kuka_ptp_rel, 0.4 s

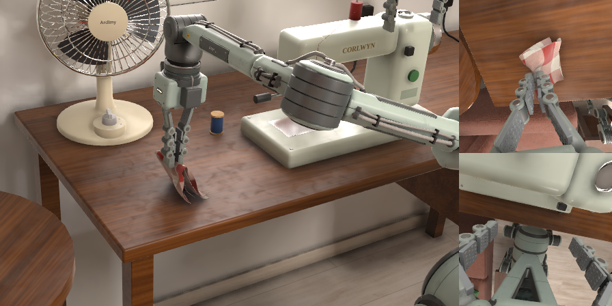R joints 133 11 -99 79 -49 98 -113, 479 39 1031, 0 0 -100, 0 -100 0, 116. L joints -26 113 21 81 107 -87 3, 499 574 846, 0 7 -100, 5 -100 -7, 6. Torso joints 223. Camera -593 1158 1533, 74 -48 -48, -52 -85 5

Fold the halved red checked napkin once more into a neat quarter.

R: PTP_REL {A1 0.00, A2 -0.05, A3 0.00, A4 -0.04, A5 0.00, A6 0.01, A7 0.01}
L: PTP_REL {A1 0.17, A2 2.52, A3 -1.58, A4 -10.39, A5 -5.66, A6 -1.44, A7 -9.20}
L: GRIP(3.8)
